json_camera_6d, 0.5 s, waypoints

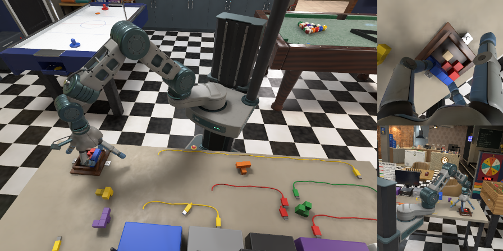R -390 124 772, -4 69 72, 8 -72 69, 57, tips 0 -36 158, 115 0 146, 0 39 158, -116 0 145. Base. Camera 695, 1 -69 -72
{"arm": {"position": [-0.390, 0.124, 0.772], "rotation": [-0.996, -0.081, 0.028, 0.078, -0.718, 0.692], "gripper": 0.057, "thumb": [0.000, -0.036, 0.158], "index": [0.115, 0.000, 0.146], "middle": [0.000, 0.039, 0.158], "ring": [-0.116, 0.000, 0.145]}, "base": [0.000, 0.000, 0.000]}

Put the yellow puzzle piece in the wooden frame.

{"arm": {"position": [-0.390, 0.119, 0.766], "rotation": [-0.996, -0.081, 0.028, 0.078, -0.718, 0.692], "gripper": 0.070, "thumb": [0.000, -0.044, 0.158], "index": [0.122, 0.000, 0.141], "middle": [0.000, 0.044, 0.158], "ring": [-0.122, 0.000, 0.140]}, "base": [0.000, 0.000, -0.001]}
